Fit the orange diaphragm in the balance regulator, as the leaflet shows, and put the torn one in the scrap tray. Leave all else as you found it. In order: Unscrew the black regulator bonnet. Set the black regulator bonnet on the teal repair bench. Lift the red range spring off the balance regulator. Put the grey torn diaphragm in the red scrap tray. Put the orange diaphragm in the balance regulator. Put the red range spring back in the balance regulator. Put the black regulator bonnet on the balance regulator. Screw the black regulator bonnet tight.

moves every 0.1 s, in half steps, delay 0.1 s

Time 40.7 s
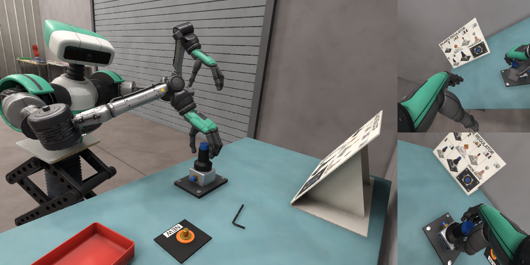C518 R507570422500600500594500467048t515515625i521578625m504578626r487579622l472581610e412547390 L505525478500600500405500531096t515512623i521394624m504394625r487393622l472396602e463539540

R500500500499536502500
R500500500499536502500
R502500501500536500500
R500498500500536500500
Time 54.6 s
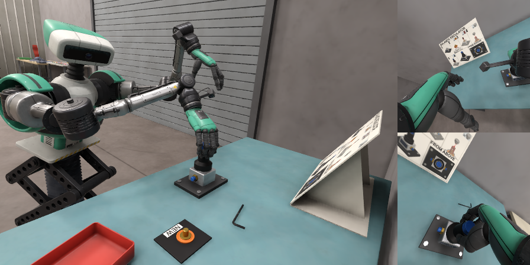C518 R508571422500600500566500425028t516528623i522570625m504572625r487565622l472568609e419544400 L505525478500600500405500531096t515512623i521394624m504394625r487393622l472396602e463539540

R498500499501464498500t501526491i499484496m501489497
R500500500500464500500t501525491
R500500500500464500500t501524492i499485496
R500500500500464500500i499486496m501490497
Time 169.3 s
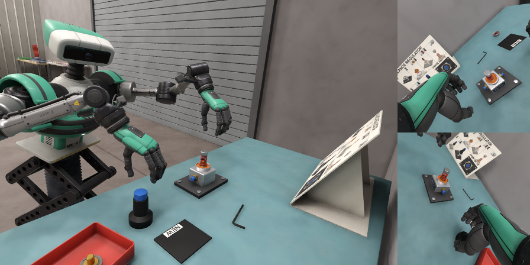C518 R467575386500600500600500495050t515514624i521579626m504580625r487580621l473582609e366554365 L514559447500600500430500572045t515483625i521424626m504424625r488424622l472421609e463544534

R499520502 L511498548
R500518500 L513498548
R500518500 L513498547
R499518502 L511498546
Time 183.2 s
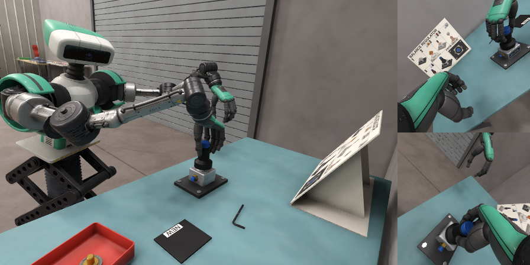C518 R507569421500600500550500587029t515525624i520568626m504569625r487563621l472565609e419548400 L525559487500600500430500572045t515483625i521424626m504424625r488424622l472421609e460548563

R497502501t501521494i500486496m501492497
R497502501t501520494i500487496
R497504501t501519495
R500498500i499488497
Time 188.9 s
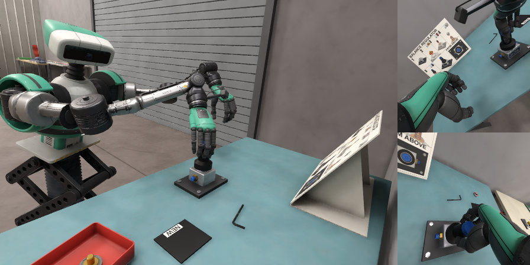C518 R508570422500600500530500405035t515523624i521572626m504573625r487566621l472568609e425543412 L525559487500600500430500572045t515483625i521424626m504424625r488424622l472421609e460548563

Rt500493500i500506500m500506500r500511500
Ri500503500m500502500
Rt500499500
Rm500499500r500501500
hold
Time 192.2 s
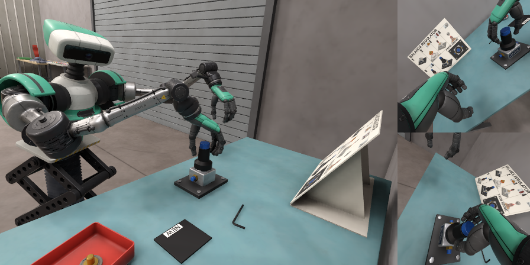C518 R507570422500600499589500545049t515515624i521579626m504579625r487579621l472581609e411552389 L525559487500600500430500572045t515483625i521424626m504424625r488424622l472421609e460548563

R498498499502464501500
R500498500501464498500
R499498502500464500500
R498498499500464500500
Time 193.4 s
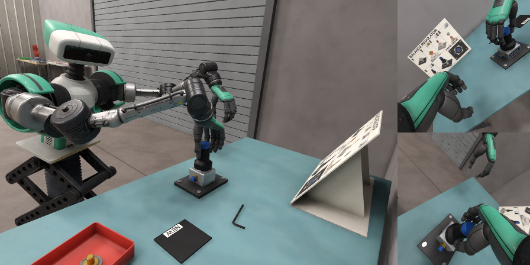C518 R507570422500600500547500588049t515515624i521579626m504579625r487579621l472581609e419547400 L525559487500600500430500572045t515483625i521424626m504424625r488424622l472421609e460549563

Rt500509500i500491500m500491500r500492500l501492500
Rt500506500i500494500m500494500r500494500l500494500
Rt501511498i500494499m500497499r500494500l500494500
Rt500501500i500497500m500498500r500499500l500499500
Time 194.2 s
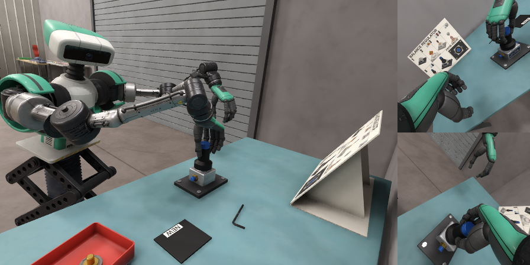C518 R507570422500600500547500588033t515521624i521570625m504569626r487567621l472569609e419547400 L525559487500600500430500572045t515483625i521424626m504424625r488424622l472421609e460549563

Rt503534489i499482495m500492497
Rt502525492i499486496m500492497
R502498501500508500500t502525492i499484495m500490497r500498500l500498500
R502498501500516500500
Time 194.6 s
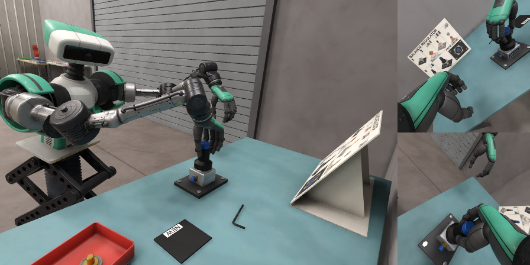C518 R506570421500600500547500588028t516526624i521569625m504570625r487565621l472567609e419547400 L524559487500600500430500572045t515483625i521424626m504424625r488424622l472421609e460549563

R502498501500526500500t501526491i499483495
R502498501500534500500t502528490i500482495
R500498500500536500500t502530489m501490497e475510470
R500500500501536498500
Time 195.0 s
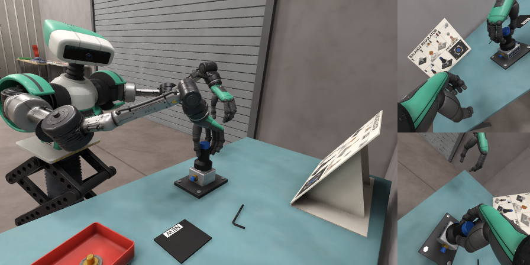C518 R506570422500600500564501576028t516526624i522568625m503569625r487564621l472566610e416550396 L524559487500600500430500572045t515483625i521424626m504424625r488424622l472421609e460549563

R502500501501538498500t502527491i498483495
R502500501500538500500t502524492i498485496m500491497
R502500501500538500500t501519494i498488496m500492497
R502500501500536500500t501517495i499489497m500493498
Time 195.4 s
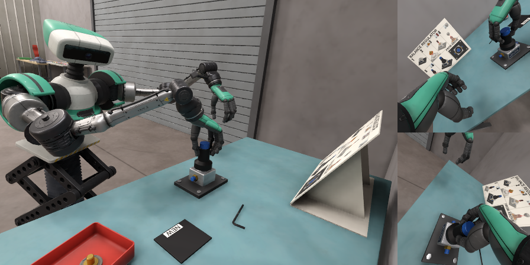C518 R507570422500600500581500559028t515526624i521568625m504570625r487563621l472566610e412552390 L524558487500600500430500572045t515483625i521424626m504424625r488424622l472421609e460548563

R502500501500536500500t500513497i500491498m501494498
R500500500500536500500t501513497
R501500498500538500500t501515496
R501500498500538500500t502517495i499490497e496490494
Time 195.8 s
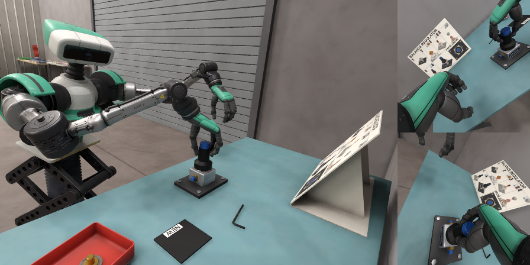C518 R507570422500600500595500531029t514525624i522568625m504570625r487563621l472566610e410552388 L525559487500600500430500572045t515483625i521424626m504424625r488424622l472421609e460548563

R500500500500536500500t503519495m500493498
R500500500500536500500t503520495i499489497
R500500500500536500500t503521494i499487497m500492498
R500500500500536500500t503522494
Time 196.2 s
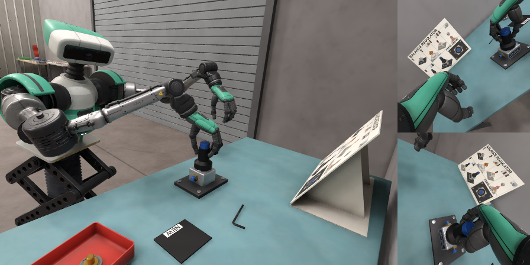C518 R507570422500600500600500504029t514525624i522568625m504570625r487563621l472566610e410551388 L525559487500600500430500572045t515483625i521424626m504424625r488424622l472421609e460548563

R500500500500536500500t503521494
R501500498499538502500t503520494
R501500498499538502500t503519495i499488497
R500500500500536500500t503518495
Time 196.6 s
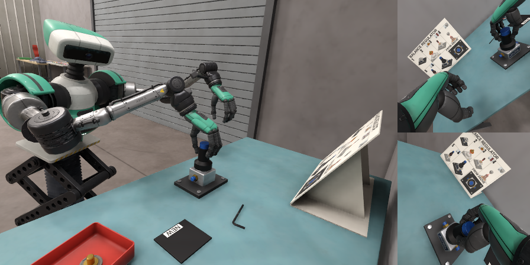C518 R507570422500600500597500476029t515525624i522568626m504570626r487563621l472566610e411550389 L525559487500600500430500572045t515483625i521424626m504424625r488424622l472421609e460548563

R498500499500536500500i499489497m500493498
R498500499499536502500t502517496
R500500500499536502500e516486519
R500500500500536500500t502520494i498487496
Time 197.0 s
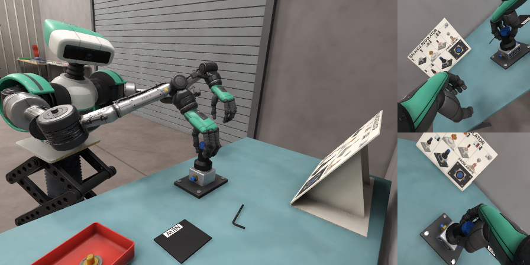C518 R508570422500600500587500451029t515525624i522568626m504570626r487563621l472566610e414548393 L525559487500600500430500572045t515483625i521424626m504424625r488424622l472421609e460548563

R498500499500536500500t503522493i498486496m500492497
R498500499499536502500t502516496i499490497m500494498
R498500499499538502500t502518495i499487497m500493498
R498500499500538500500t502522494i499485496m500492498
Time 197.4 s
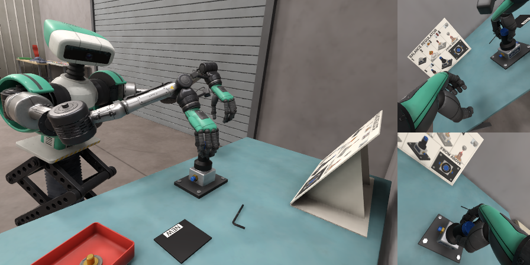C518 R508570422500600500570500429029t516525624i521569625m504570625r487563621l472566610e418546398 L525559487500600500430500572045t515483625i521424626m504424625r488424622l472421609e460548563

R498500499500536500500t502525492i499484495m500491497
R498502499499536502500
R497502501499536502500t502523492
R497500501500534500500t502523493
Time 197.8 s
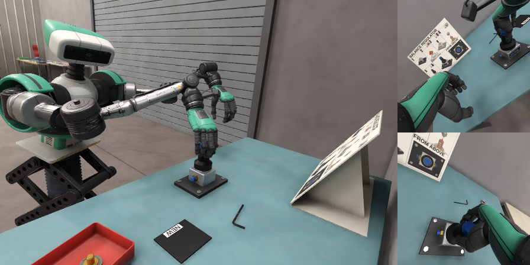C518 R508570422500600500548500412028t516526624i521569625m504570625r487563621l472566610e422545405 L525559487500600500430500572045t515483625i521424626m504424625r488424622l472421609e460548563

R497500501500528500500
R497500501500522500500t502524492i499483495
hold
Rt501522493i499484495
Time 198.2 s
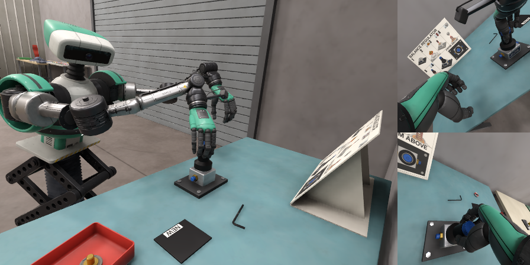C518 R508570422501600500531500405028t516526624i521569625m504570625r487563621l472566610e424544411 L525559487500600500430500572045t515483625i521424626m504424625r488424622l472421609e460548563

hold
hold
R498498499500500500500
hold
hold
hold
R498498499500500500500
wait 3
Rt500515496i500489497m501494498
R498500499t500505499i500497499m500498499
R498500499501498503500t500499500i500501500m500501500r500501500l500501500
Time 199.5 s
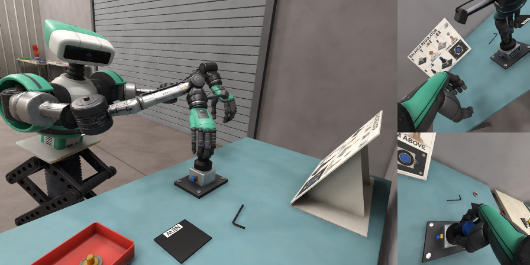C518 R508570422501600500529499404029t515525624i521569625m504570625r487563621l472566610e425544412 L525559487500600500430500572045t515483625i521424626m504424625r488424622l472421609e460548563

Rt500499500i499502500m500502500r500502500l500502500
Rt500499500i500502500m500502500r500503500l500503500
Rt500498500i500502500m500502500r500503500l500503500
Rt500493500i500506500m500506500r500508500l500508500
Rt499490500i500507500m500506500r500512500l500513500
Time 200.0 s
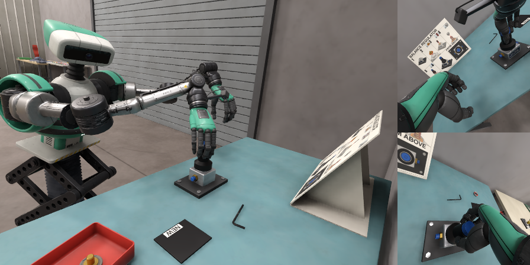C518 R508570421500600500529500404034t516523624i521571625m504573625r487566621l472568610e425544412 L525559487500600500430500572045t515483625i521424626m504424625r488424622l472421609e460548563

Rt499493500
Rt500497500r500506500
hold
hold
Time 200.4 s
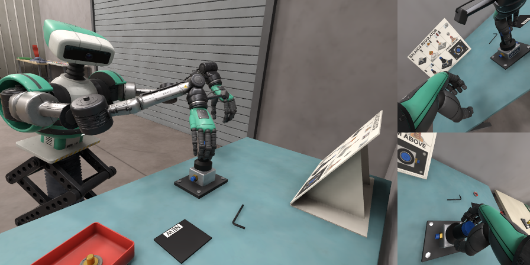C518 R508571421500600500529500404049t515515624i521578625m504578625r487578621l472581610e425544412 L525559487500600500430500572045t515483625i521424626m504424625r488424622l472421609e460548563

R497500501500498500500
R497500501500492500500
R498498499500484500500
R500498500500474500500
R499500502501466498500
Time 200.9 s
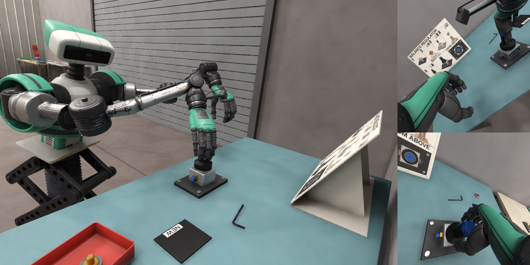C518 R508571421500600500535500406049t515515624i521578625m504578625r487578621l472581610e424544410 L525559487500600500430500572045t515483625i521424626m504424625r488424622l472421609e460548563

R499500502501464498500
R498498499500462500500
R498498499500462500500
R497498501500464500500
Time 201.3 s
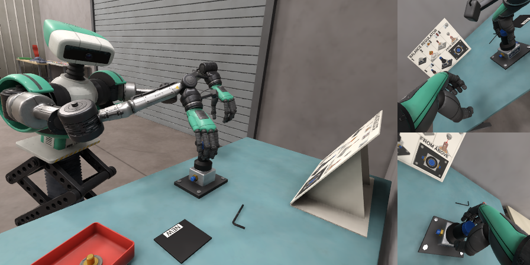C518 R508571422500600500556500417049t515515624i521578625m504578625r487578621l472581610e421546403 L525559487500600500430500572045t515483625i521424626m504424625r488424622l472421609e460549563

R499500502500464500500
R499500502502464501500e483502473
R498498499502464501500
R498498499500464500500
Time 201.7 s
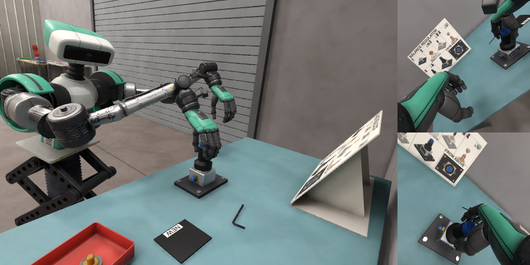C518 R508571422500600500579500438049t515515624i521578625m504578625r487578621l472581610e417548397 L525559487500600500430500572045t515483625i521424626m504424625r488424622l472421609e460548563

R498500499500464500500
R497498501501464498500
R498500499501464498500
R498500499500464500500
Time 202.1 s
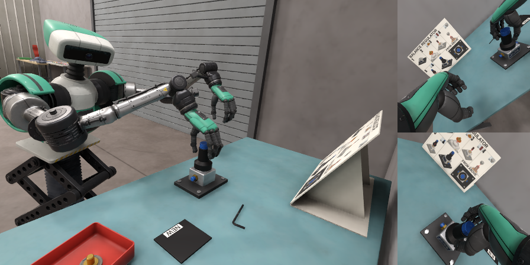C518 R507570422500600500593500462049t515515624i521578625m504578625r487578621l472581610e413549392 L525559487500600500430500572045t515483625i521424626m504424625r488424622l472421609e460548563

R498498499502464501500
R500498500502464501500
R500500500500464500500
R497500501500464500500
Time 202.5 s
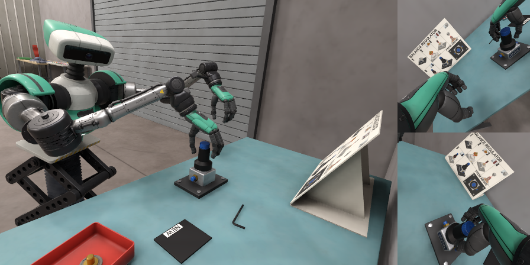C518 R507570422500600500599500489049t515515624i521578625m504578625r487578621l472581610e411551389 L525559487500600500430500572045t515483625i521424626m504424625r488424622l472421609e460548563

R497498501501464498500e493500491
R498498499501464498500
R499500497500464500500
R498500499502464501500
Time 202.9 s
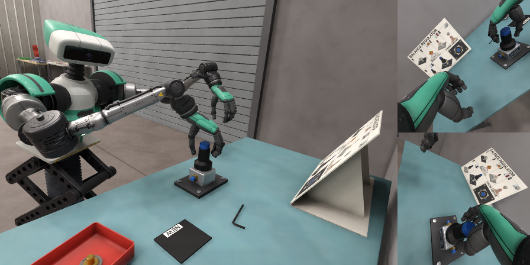C518 R507570422500600500599500516049t515515624i521578625m504578625r487578621l472581610e410552388 L525559487500600500430500572045t515483625i521424626m504424625r488424622l472421609e460549563

R499500502500464500500
R500500500500464500500
R498498499500464500500
R498498499500464500500
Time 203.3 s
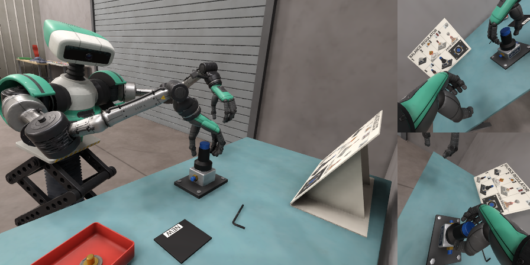C518 R507571422500600500590500543049t515515624i521578625m504578625r487578621l472581610e411552389 L525559487500600500430500572045t515483625i521424626m504424625r488424622l472421609e460549563

R498500499500462500500
R498500499500462500500
R498500499500464500500
R500498500500464500500
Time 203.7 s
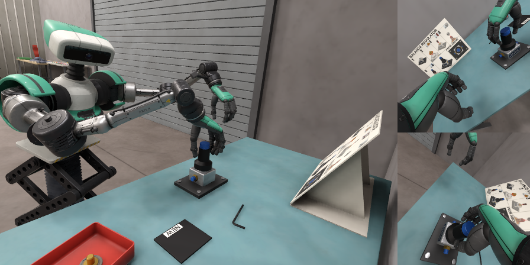C518 R507571422500600500575500566049t515515624i521578625m504578625r487578621l472581610e413552392 L525559487500600500430500572045t515483625i521424626m504424625r488424622l472421609e460549563

R500498500500464500500
R498498499500466500500
R498500499500472500500
R500498500500480500500
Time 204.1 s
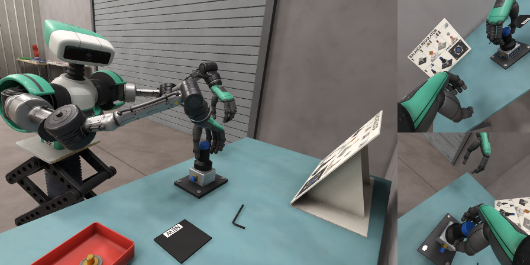C518 R507571422500600500555500584049t515515624i521578625m504578625r487578621l472581610e418549398 L525559487500600500430500572045t515483625i521424626m504424625r488424622l472421609e460549563

hold
hold
Rt500502500m500499500l500501500
Rt500507500i500494500m500494500r500494500l500495500
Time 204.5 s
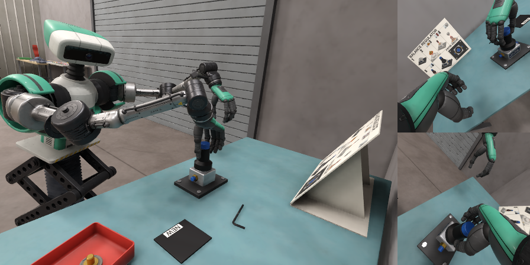C518 R507571422500600500547500588049t515515624i521578625m504578625r487578621l472581610e419547400 L525559487500600500430500572045t515483625i521424626m504424625r488424622l472421609e460549563

Rt500512500i500488500m500488500r500488500l500489500
Rt500504500i500498500m500499500r500494500l500493500
Rt501517497i500492499m500496499r500495500l500494500
Rt500498500i500496500m500499500r500497500l500499500
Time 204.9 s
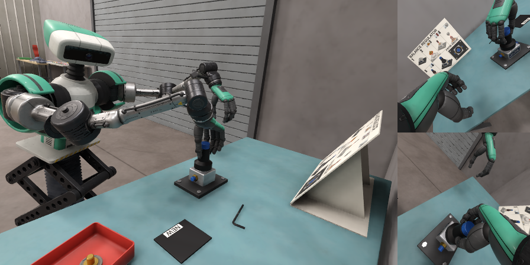C518 R507571421500600500547500588035t515522624i521572625m504572626r487570622l472573610e419547400 L525559487500600500430500572045t515483625i521424626m504424625r488424622l472421609e460549563

Rt500509498i500493499m500495499r500495500l500495500
Rt502523493i499487497m501493498r500497500
Rt503533488i499484495m501492497
R500498500500504500500
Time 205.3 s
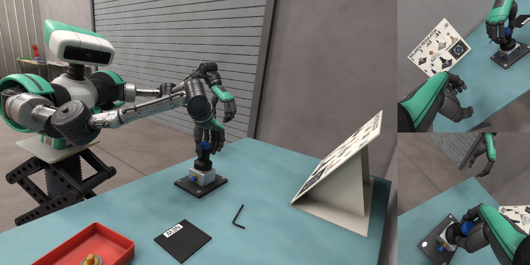C518 R507571421500600500547500588029t515525624i521568625m504570625r487565622l472568610e419547400 L525559487500600500430500572045t515483625i521424626m504424625r488424622l472421609e460549563

R499498502500512500500t504534487i499483494m500491497
R501500503500522500500t504535486i499481494m500490497
R501500503500530500500t504533487i499482494e480510470
R501498503500534500500t503531488i499483495m501491497
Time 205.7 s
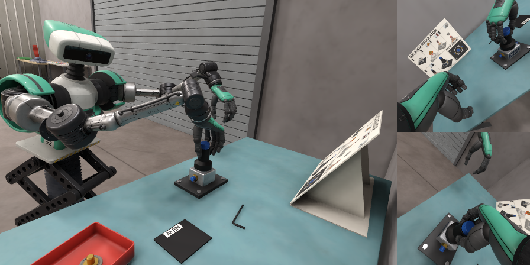C518 R507571421500600500557500582028t515526624i521568625m503570625r487565622l472568610e418549398 L524559487500600500430500572045t515483625i521424626m504424625r488424622l472421609e460549563

R501500503500536500500t503529489i499485495m501492497
R501500503500538500500t503526491i499486496
R501498503500538500500t503525492i499487496m500493498
R501498503500538500500t503524492
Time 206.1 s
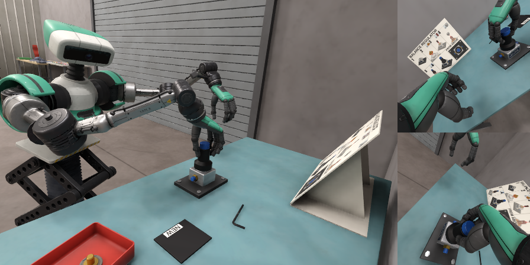C518 R507571421500600500577500564028t515526624i521569625m504570625r487565622l472568610e413551392 L524559487500600500430500572045t515483625i521424626m504424625r488424622l472421609e460549563

R501500503500536500500
R501500503500536500500t503523493m501493498
R501498503500538500500
R501498503500538500500t503525492
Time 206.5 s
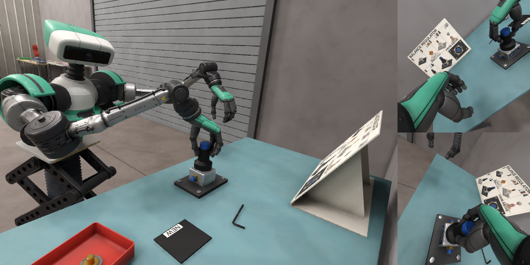C518 R507571422500600500592500540029t515526624i521569625m504570625r487565622l472568610e410552389 L524559487500600500430500572045t515483625i521424626m504424625r488424622l472421609e460549563

R501500503500536500500
R502500501498536499500t503527491i499486496m501492498
R502498501498538499500t504528490i499485496
R502498501500538500500e502488501
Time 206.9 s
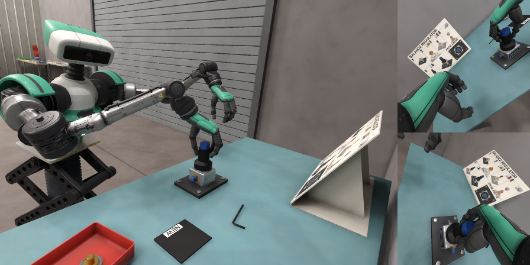C518 R507571422500600500599500514029t515526624i521569625m504570625r487565622l472568610e410552388 L524558487500600500430500572045t515483625i521424626m504424625r488424622l472421609e460549563

R502500501500538500500
R502500501500536500500
R502498501499536502500
R502500501499538502500t504526491m500491497
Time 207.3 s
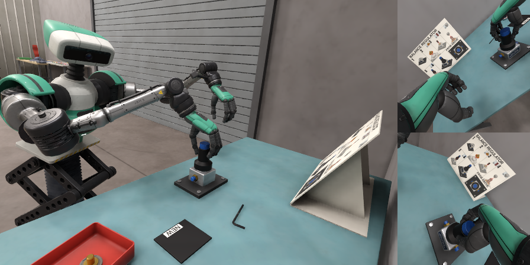C518 R507571422501600500599500489029t515526624i521569625m504570625r487565622l472568610e410550388 L524559487500600500430500572045t515483625i521424626m504424625r488424622l472421609e460549563

R502500501500538500500
R502500501500538500500
R502500501499538502500
R502500501499536502500
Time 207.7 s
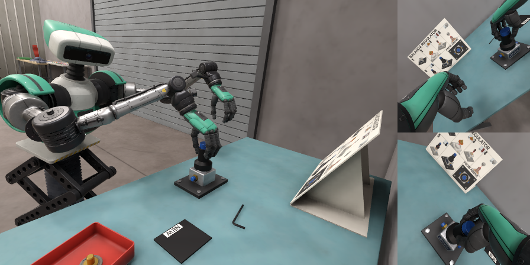C518 R507571422500600501591500459028t515526624i521569625m503570625r487565622l472568610e413549391 L524559487500600500430500572045t515483625i521424626m504424625r488424622l472421609e460549563

R502500501499536502500
R500500500500538500500
R500500500498538499500e516486524
R500500500499538502500
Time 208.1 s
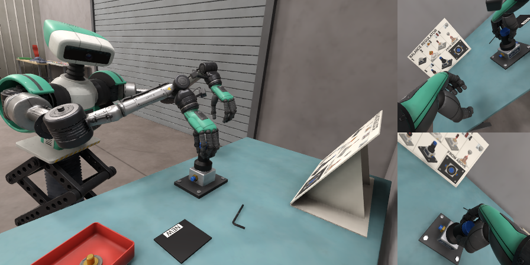C518 R508571422501600501577500436028t515526624i521569625m503570625r487565622l472568610e417548396 L525559487500600500430500572045t515483625i521424626m504424625r488424622l472421609e460549563

R500500500499538502500
R500500500499536502500
R500500500500536500500
R500500500500536500500
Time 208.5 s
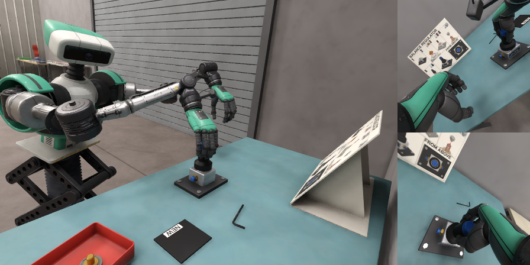C518 R508571422500600500556500417028t515526624i521569625m503570625r487565622l472568610e420546402 L525559487500600500430500572045t515483625i521424626m504424625r488424622l472421609e460549563

R500500500499538502500
R500500500499532502500t503525491
R500500500500524500500
R500500500500514500500
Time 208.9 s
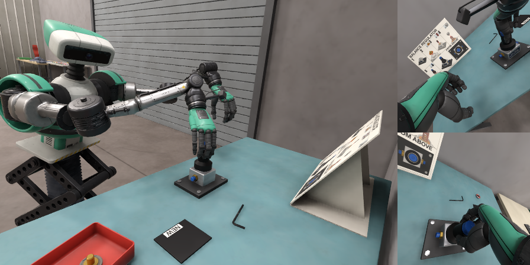C518 R508571422500600500534500406028t516526624i521569625m503570625r487565622l472568610e424544410 L525559487500600500430500572045t515483625i521424626m504424625r488424622l472421609e460549563

R500500500500506500500
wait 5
R500502500
hold
hold
Rt502518495i500489497m501494498
Rt500505499i500497499m500498499
Rt500499500i500501500m500501500r500501500l500501500
Rt500499500i500501500m500501500r500502500l500502500
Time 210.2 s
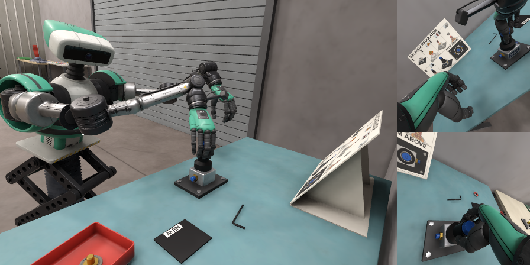C518 R508571422500600500530500405031t515525624i521570625m503571625r487566622l472568610e425544412 L524559487500600500430500572045t515483625i521424626m504424625r488424622l472421609e460549563

Rt500499500i500502500m500502500r500503500l500503500
Rt500498500i500502500m500503500r500503500l500503500
Rt500493500i500506500m500506500r500508500l500508500
Rt500491500i500507500m500507500r500511500l500511500
Ri500505500m501504500
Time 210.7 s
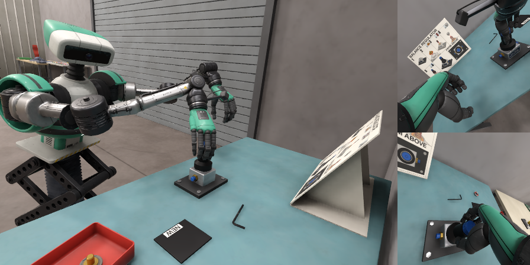C518 R508571422500600500530500405040t515520624i521575625m503576625r487572622l472575610e425544412 L525559487500600500430500572045t515483625i521424626m504424625r488424622l472421609e460549563

Rt500497500m501501500l501504499
R500498500500498500500r500501500
R498498499500492500500
R498498499500484500500
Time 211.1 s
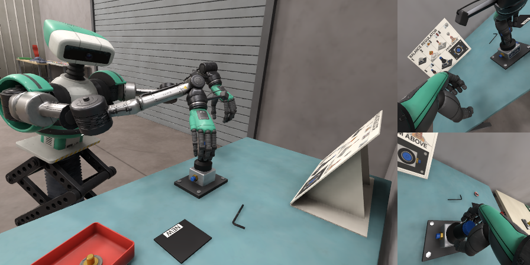C518 R508571422500600500531500405048t515515624i521578625m504579625r487579622l473581609e425544412 L525559487500600500430500572045t515483625i521424626m504424625r488424622l472421609e460549563

R500500500500474500500
R499500502500466500500
R497500501500464500500e481502462
R497498501500464500500
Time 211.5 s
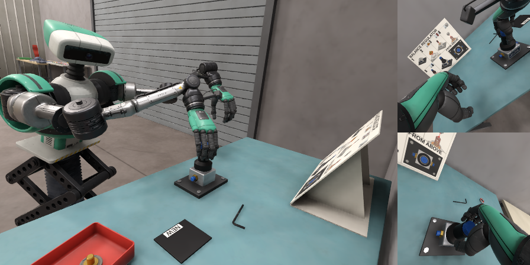C518 R508571422500600500547500412048t515515624i521578625m504579625r487579622l473581609e422545406 L525559487500600500430500572045t515483625i521424626m504424625r488424622l472421609e460549563

R497498501500464500500
R500498500503464499500
R500498500503464499500
R500500500500464500500
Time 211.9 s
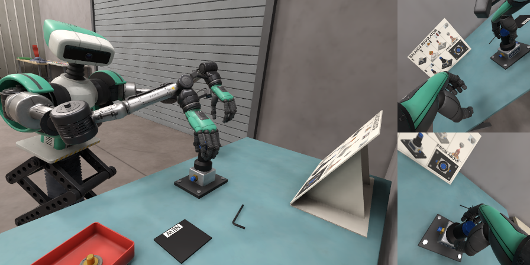C518 R508571422500600500572500430048t515515624i521578625m504579625r487579622l473581609e419546399 L525559487500600500430500572045t515483625i521424626m504424625r488424622l472421609e460548563

R497500501500462500500
R497498501500462500500
R498498499500464500500
R498498499502464501500
